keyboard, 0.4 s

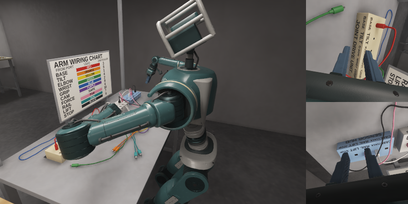R -37 405 1427, -33 94 11, -33 0 -94, 30. L -310 484 680, -68 73 6, -68 -66 31, 28. Base. Camera 598, 1 39 92, 100 -3 0

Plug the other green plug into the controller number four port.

L> f5 s38 k24 e22 l1
